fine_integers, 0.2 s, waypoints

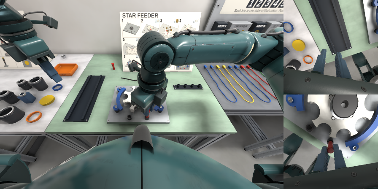R 300 -22 69, 0 1 -100, 77 -64 -1, 15. L 373 290 161, -1 -1 -100, -57 -82 1, 22. Base. Head 0 49. Camera 108 0 372, 66 0 -75, 0 -100 0
29967,-2232,6931,-28373,-13257,-58,1478,37274,29044,16068,29906,-9346,-90,2248,0,0,0,6,8496

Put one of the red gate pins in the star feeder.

29971,-2233,6432,-28400,-13139,-82,807,37175,29074,16081,29957,-9301,-101,2248,28,-14,0,-13,8480
